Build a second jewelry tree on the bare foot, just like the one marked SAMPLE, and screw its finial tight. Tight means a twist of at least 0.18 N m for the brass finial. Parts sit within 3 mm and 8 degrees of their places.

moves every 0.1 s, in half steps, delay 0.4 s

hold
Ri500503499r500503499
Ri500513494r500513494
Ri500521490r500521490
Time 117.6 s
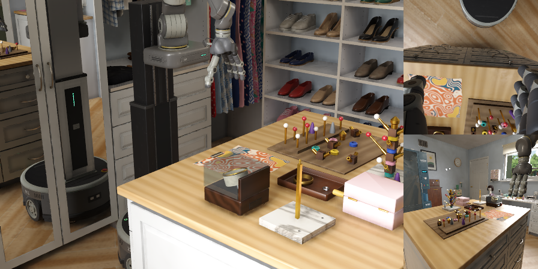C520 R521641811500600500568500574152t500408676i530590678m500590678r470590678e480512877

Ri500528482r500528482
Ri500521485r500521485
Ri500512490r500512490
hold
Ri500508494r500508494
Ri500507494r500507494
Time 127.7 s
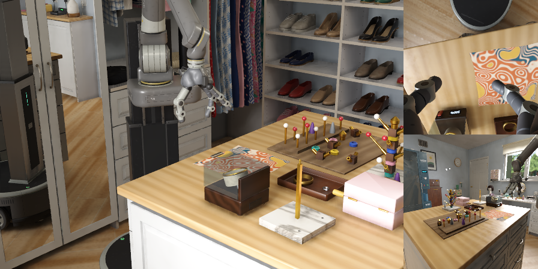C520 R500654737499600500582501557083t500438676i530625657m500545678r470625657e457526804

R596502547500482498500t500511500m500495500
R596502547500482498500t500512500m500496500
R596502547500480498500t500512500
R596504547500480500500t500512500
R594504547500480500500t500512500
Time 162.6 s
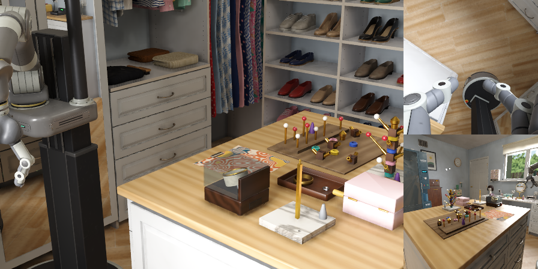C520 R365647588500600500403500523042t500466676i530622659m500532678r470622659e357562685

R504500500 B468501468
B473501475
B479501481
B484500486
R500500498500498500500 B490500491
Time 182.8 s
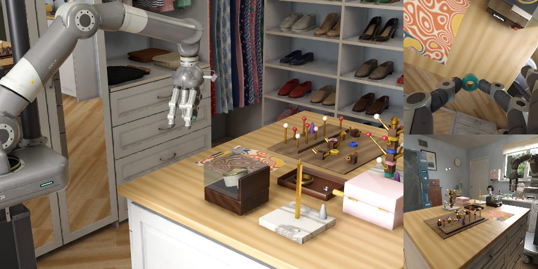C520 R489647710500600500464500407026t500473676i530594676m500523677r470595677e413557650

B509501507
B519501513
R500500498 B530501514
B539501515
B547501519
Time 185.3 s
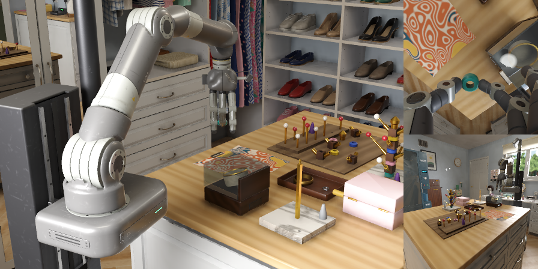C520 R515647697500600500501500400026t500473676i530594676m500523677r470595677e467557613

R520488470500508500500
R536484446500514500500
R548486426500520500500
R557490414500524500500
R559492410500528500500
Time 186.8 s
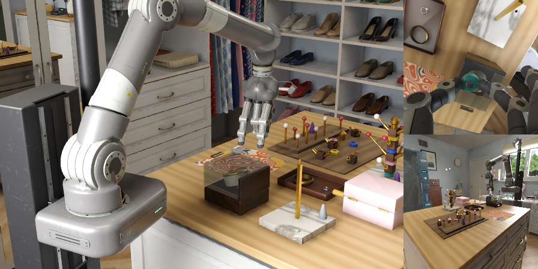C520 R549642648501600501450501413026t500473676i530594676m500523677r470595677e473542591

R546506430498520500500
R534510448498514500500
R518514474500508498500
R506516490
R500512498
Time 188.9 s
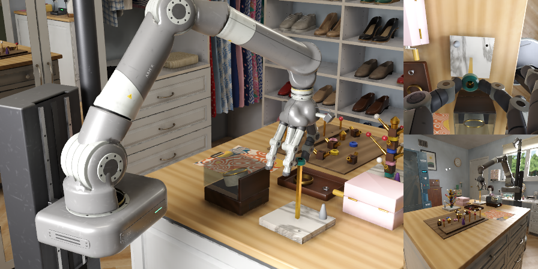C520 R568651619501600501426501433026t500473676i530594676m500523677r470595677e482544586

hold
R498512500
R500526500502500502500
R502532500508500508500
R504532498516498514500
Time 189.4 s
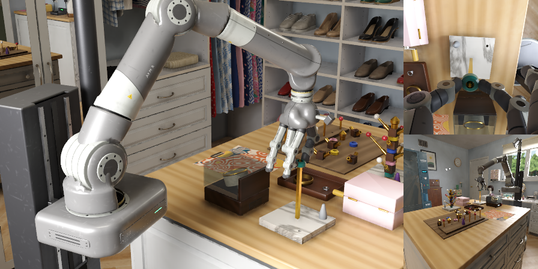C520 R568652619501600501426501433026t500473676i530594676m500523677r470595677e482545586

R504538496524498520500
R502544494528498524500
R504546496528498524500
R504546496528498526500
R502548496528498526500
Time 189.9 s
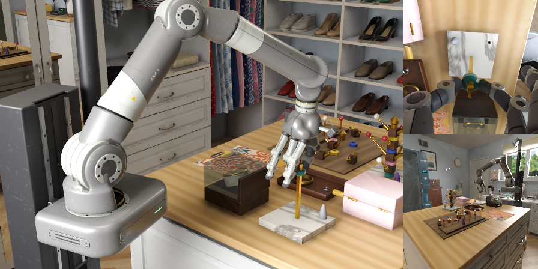C520 R568662619488598514427501432026t500473676i530594676m500523677r470595677e490549584

R504548496528500522500
R502550496522500516500
R500552496514500510500
R500558500
R500562500
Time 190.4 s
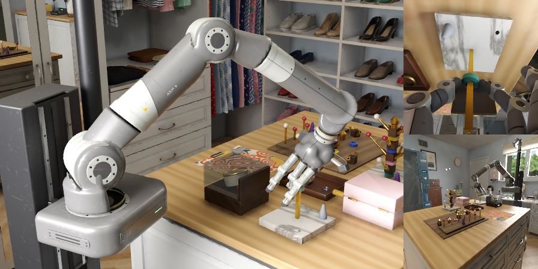C520 R569674618468588535428501431025t500474676i530594676m500522677r470595677e508562576

R500556500500500500500
R500546500
R500532500m500492498
R500520500t500503500i500503499m500495499r500502498
Rt500502500i500508496m500496499r500507496
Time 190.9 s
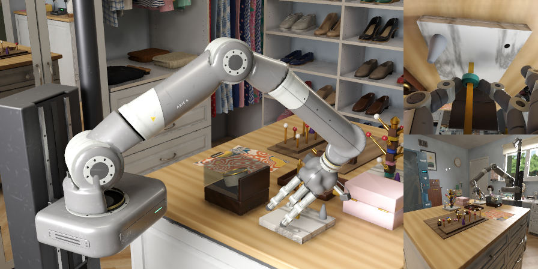C520 R569690618463584540428501431025t500474676i530594676m500522677r470595677e516572574

Ri500507497m500497499
Rt500501500i500499500m500498500r500501500
Rt500499500i500494503m500501500r500495503
Rt500498500i500494503m500502500
Rt500496500m500503500
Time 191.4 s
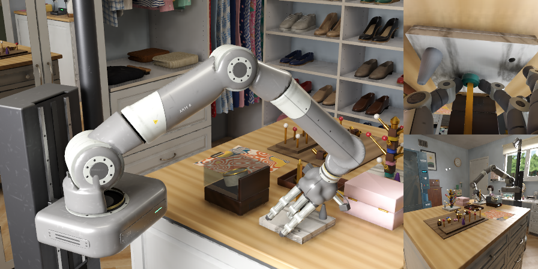C520 R569694618464584540428502431025t500474676i530600674m500523678r470600674e518575575

Rt500495500m500504500
Rt500492500i500514492m500508500r500514492
Ri500522487m500509500r500522487
Rt500496500i500523486m500508500r500523486
Rt500499500i500517488m500506500r500516489
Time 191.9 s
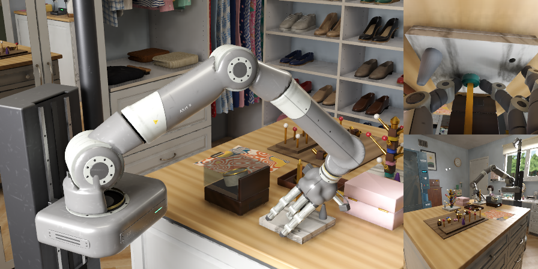C520 R569694618464584540428502431031t500471676i530595676m500526678r470595676e518575575

Ri500510492r500510492
Rm500502500
Ri500504497r500503497
Rm500499500r500502498
hold
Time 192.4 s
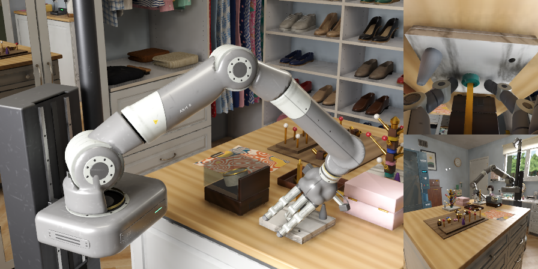C520 R569694618464584540428502431046t500465676i530621660m500535678r470621660e518575575

Rm500498500r500504496
R500486500i500502498m500497500r500504496
R500468500i500502498
R498452500r500504496
R496442502r500503497
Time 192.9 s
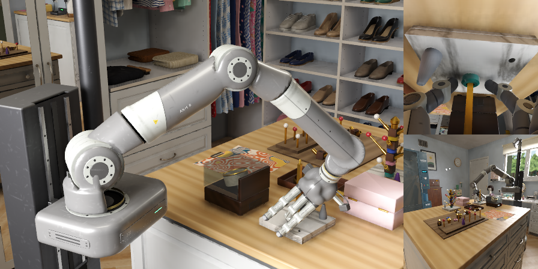C520 R569694618464584540428502431046t500465676i530623659m500535678r470622660e518575575

R494428504500496500500i500503497
R490420506502492496500
R490428508506482490500
R490446506508472486500
R492458506510468484500
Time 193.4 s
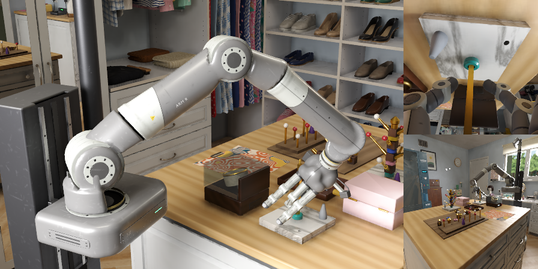C520 R568678619464584540429503430044t500465676i530623659m500532678r470621660e513567574

R492464508510466484500r500503497
R492466506510468484500
R492466506510468482500
R492466506508468482500r500503497
R490466508508468484500
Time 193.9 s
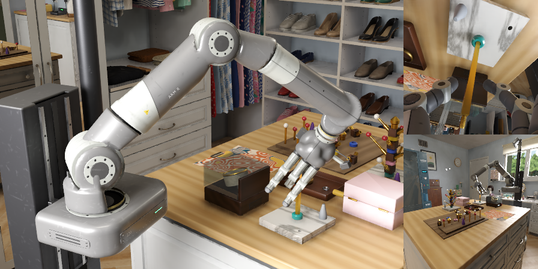C520 R566664620466586537452518414044t500465676i530623659m500532678r470621661e506557571

R490470508508466484500
R490470508508466484500r500503497
R490470508508468484500
R490470508508468484500r500503497
R488472508506466486500r500503497
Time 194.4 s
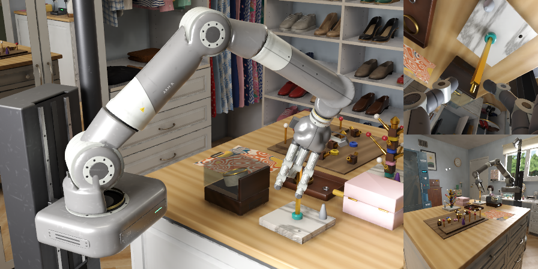C520 R564656622469588535482531407044t500465676i530623659m500532678r470619662e501552569

R486472510506466486500r500503497
R486472510508466484500
R486474510508466484500r500505496
R486476510506466486500
R486476512506468486500
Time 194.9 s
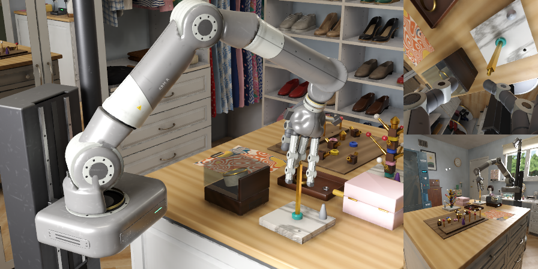C520 R561648625472591532517537409044t500465676i530623659m500532678r470616664e496547567

R484476514506468486500r500505496
R482478512506466486500r500505496
R482480514506464486500
R482482514504466488500
R480484516504466488500r500502498
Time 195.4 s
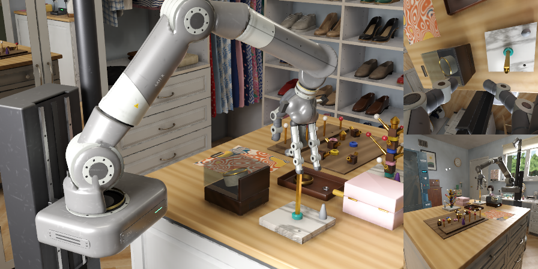C520 R557641628475592529551538423044t500465676i530623659m500532678r470621660e491543566

R478486516506466486500
R478490516504466486500
R478492516504464488500
R476496520504464488500
R478498518504466488500
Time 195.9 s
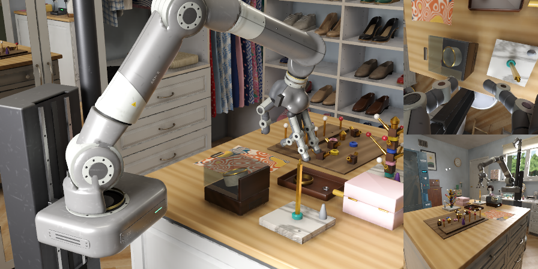C520 R551636632479594526580532449044t500465676i530623659m500532678r470623659e486540565

R476500518504466488500
R476504516504464488500
R476506518504464488500
R478508518502466488500
R478508518502464490500
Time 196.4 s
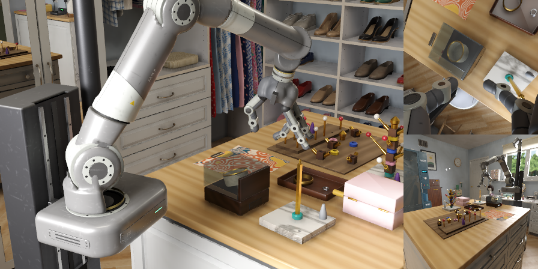C520 R545636637482595523595524478044t500465676i530623659m500532678r470623659e483538565

R478510518502464490500
R478512516502464490500
R478512516502464490500
R478512516502464490500
R480514516502464490500
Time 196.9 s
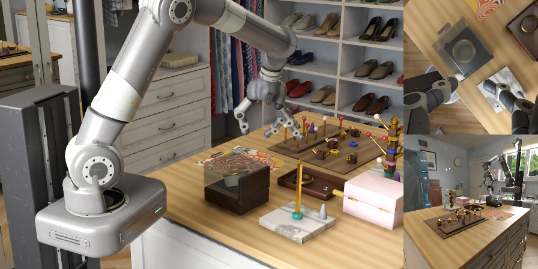C520 R538639642485597520598512516044t500465676i530623659m500532678r470623659e481537566

R480514516502464490500
R478516514502464490500
R478516516502464490500
R478514516500464490500
R480514516500464490500
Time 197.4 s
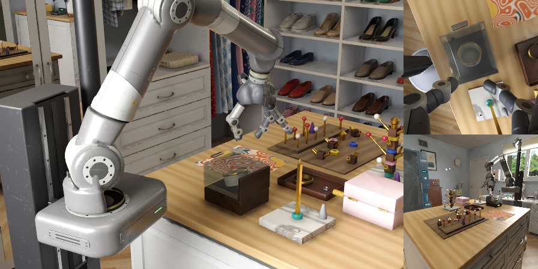C520 R533642646487598517589504546044t500465676i530623659m500532678r470623659e480537567

R478514518500464492500
R476514518500464492500
R476512518500464492500
R476510518500464492500
R476510518500464492500
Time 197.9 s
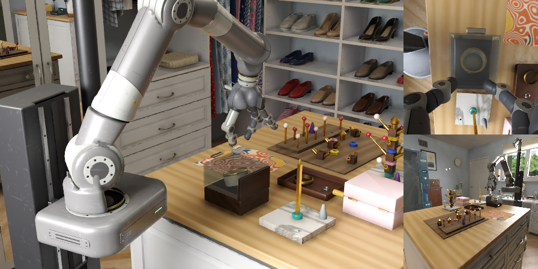C520 R527647651491599513564496577044t500465676i530623659m500532678r470623659e480537568

R474508520500464492500
R472504522500464492500
R472502522498464492500
R472500520498464492500
R472496522498462494500
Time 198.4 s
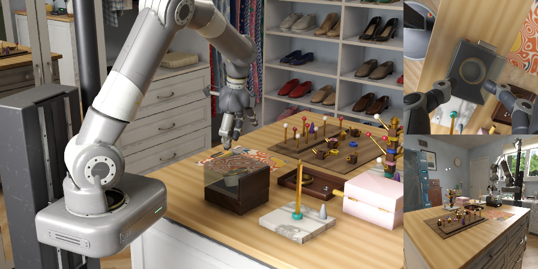C520 R520649656494599511536492593044t500465676i530623659m500532678r470623659e480538571

R474492520498464494500t500502500i500502498m500498500r500502498
R478490516498472496500t500503499i500501499m500496499r500501499
R482490514498478496500t500502500i500502498m500498500r500502498
R486490512498480496500t500503499i500502498m500497499r500502498
R488492510498484498500t500499500i500503497m500501500
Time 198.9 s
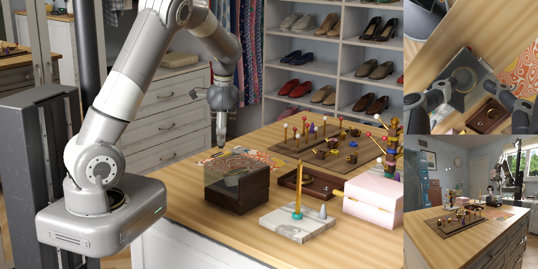C520 R513649661497600508501492600043t500466676i530622659m500532678r470623659e480538574

R492496504500492500500t500503500i500502498m500496500r500502498
R498498500t500500501i500505496m500501501r500504496
hold
R500500500500500500500t500499500
Ri500501499
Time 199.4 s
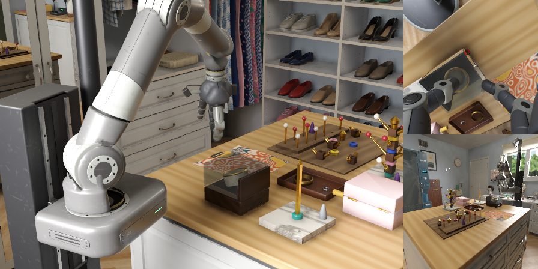C520 R509647664499600506484494599037t500468675i530621661m500529677r470621660e479538575

Rr500505496 B494500497
B485500491
B474500485
Rr500501499 B464501479
B456501473
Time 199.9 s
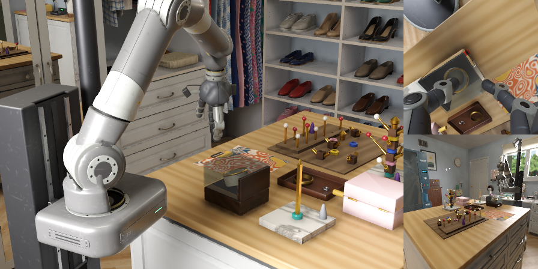C520 R509647664499600506484494599038t500468676i530625657m500530678r470622660e478538575

B448501470
B442502467
R498500500 B438502463
B435502463
B434502463
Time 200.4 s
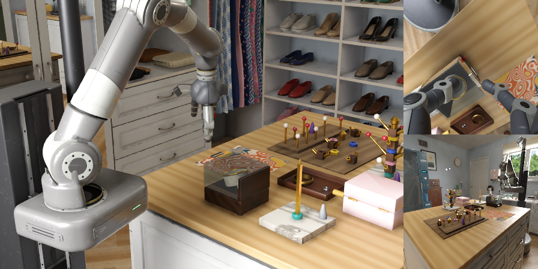C520 R499647668499600506494493600039t500468676i530625657m500530678r470625656e462538581

B435502462
B438502464
B442502467
B448502470
B456501475
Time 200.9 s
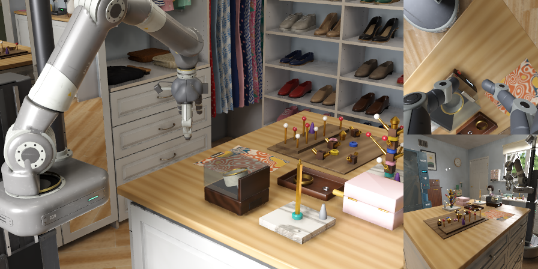C520 R485647674500600506507494600039t500468676i530625657m500530678r470625656e435538594

B464501481
B474501485
R500500500 B485501492
B494500498
B496500497
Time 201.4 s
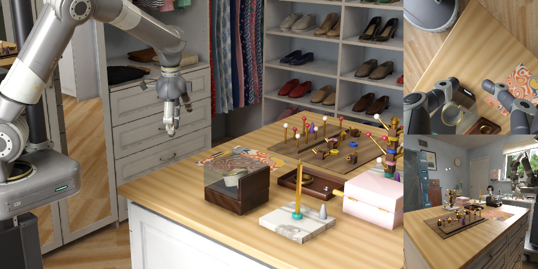C520 R475647680501600506518494598039t500468676i530625657m500530678r470625656e416538606

B493500491
B487501485
B482501480
R500498500 B477501477
B473501472
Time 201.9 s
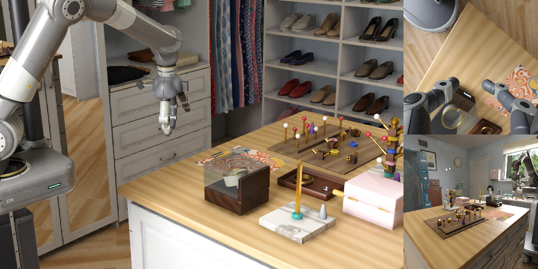C520 R473647681501600506521494598039t500468676i530625657m500530678r470625656e413538609

B468501467
R500500498 B463502462
B459502457
B455502454
B451502449
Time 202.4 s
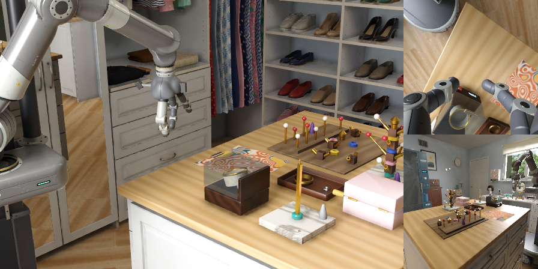C520 R472647679502600506531494595039t500468676i530625657m500530678r470625656e404538613

B447503444
B443503440
B441504438
B438504434
R500500498 B436504433
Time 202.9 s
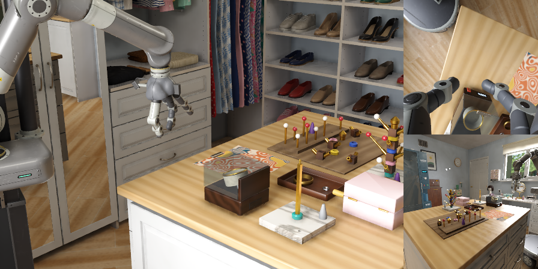C520 R467647675503600506550494586039t500468676i530625657m500530678r470625656e389538624

B433505430
B431505427
B430505427
B429505425
B427505424
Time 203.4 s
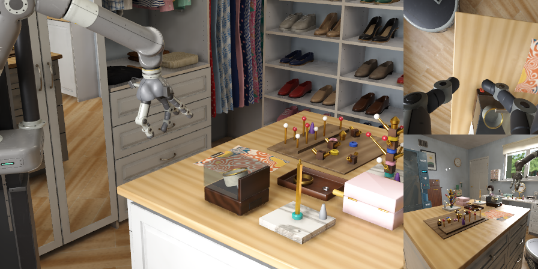C520 R462647673504600505569494572039t500468676i530625657m500530678r470625656e372538644

B427506423
B427506422
B427506424
B428506425
B428506426
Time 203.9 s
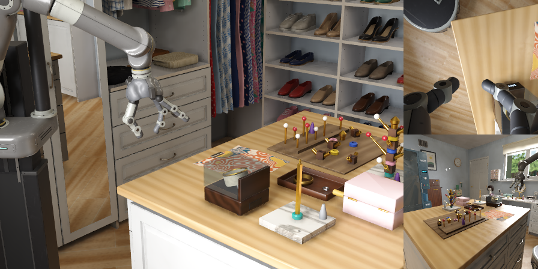C520 R454647672505600503587494549039t500468676i530625657m500530678r470625656e360538670

B429505428
B431505430
B433505431
B435505434
B438504437
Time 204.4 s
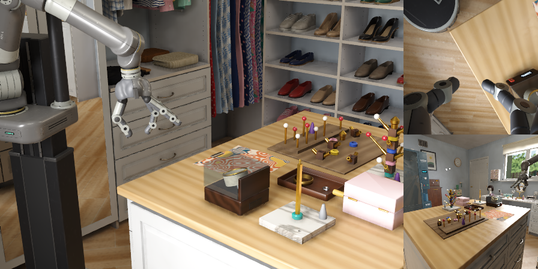C520 R447647673506600502598494521039t500468676i530625657m500530678r470625656e356538699

B441504440
B444503443
B447503447
B450503451
R500500500 B454502455
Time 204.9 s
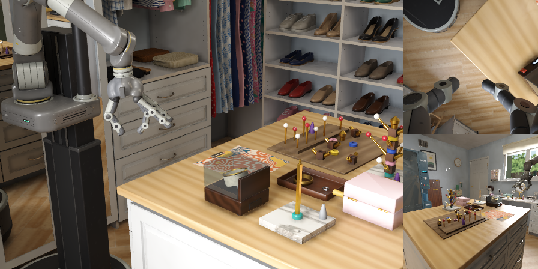C520 R440647676506600500599494491039t500468676i530625657m500530678r470625656e360538725

B458502460
B462502463
B467501468
B472501475
R500500500 B476501479
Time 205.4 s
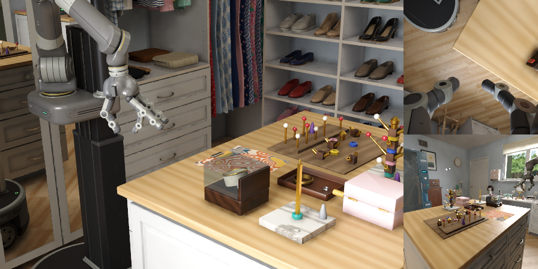C520 R436647679506600498596494472039t500468676i530625657m500530678r470625656e368538743

B481500483
R502500500 B486500488
B491500491
R498500500 B495500495
B496500501
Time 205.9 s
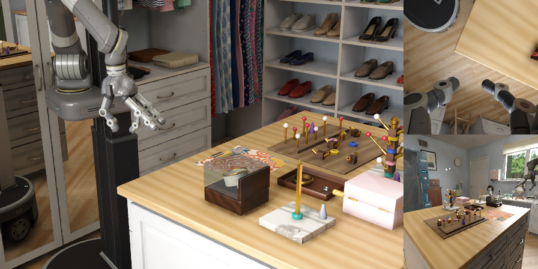C520 R436647682506600498593494464039t500468676i530625657m500530678r470625656e374538753

B490500509
B480500521
B470499535
R508498504 B461498547
B453497555
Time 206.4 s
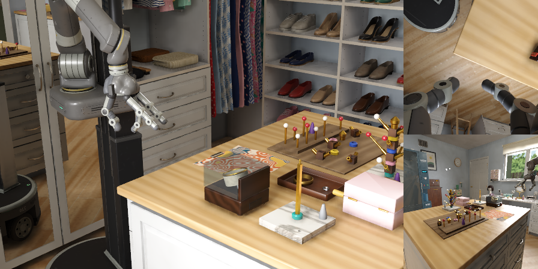C520 R440647684506600498593493464039t500468676i530625657m500530678r470625656e377538755

R502500502 B446497561
R502500504 B441496567
B437495572
B434495574
B432495573
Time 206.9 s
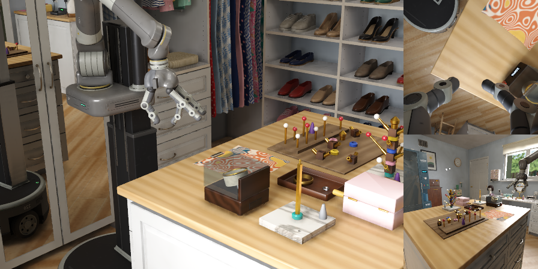C520 R484647711506600499598494482039t500468676i530625657m500530678r470625656e406538768

R500498502 B433494573
B435495570
B438495564
B443496559
B449496553
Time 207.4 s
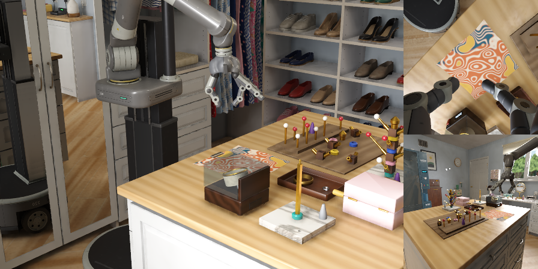C520 R537647766506600501599494510039t500468676i530625657m500530678r470625656e446538798

R496500496 B456497545
B464498535
B473498526
B483498517
R498500496 B493499506
